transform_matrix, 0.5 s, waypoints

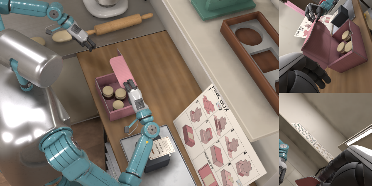R 427 -32 1122, 20 93 -30, 2 31 95, 0, tips 16 40 124, 22 52 125, 5 52 125. L 408 291 1061, 30 -6 -95, -35 92 -17, 36, tips 15 -21 124, 21 -72 125, 4 -72 125. Base. Camera -63 -739 2353, 35 44 -83, 83 -55 6
right matrix: -0.980 0.021 0.200 0.427 0.197 0.305 0.932 -0.032 -0.041 0.952 -0.303 1.122; gripper: 0.000; thumb: 0.016 0.040 0.124; index: 0.022 0.052 0.125; middle: 0.005 0.052 0.125
left matrix: -0.888 -0.349 0.299 0.408 -0.383 0.922 -0.062 0.291 -0.254 -0.169 -0.952 1.061; gripper: 0.036; thumb: 0.015 -0.021 0.124; index: 0.021 -0.072 0.125; middle: 0.004 -0.072 0.125
base: 0.000 0.000 0.000

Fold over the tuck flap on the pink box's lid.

right matrix: -0.906 -0.282 0.316 0.431 0.180 0.420 0.889 -0.031 -0.383 0.863 -0.330 1.106; thumb: 0.012 0.070 0.109; index: 0.019 0.030 0.114; middle: 0.005 0.044 0.121
left matrix: -0.888 -0.349 0.298 0.409 -0.383 0.922 -0.062 0.291 -0.253 -0.170 -0.952 1.061; index: 0.022 -0.073 0.126; middle: 0.004 -0.073 0.125
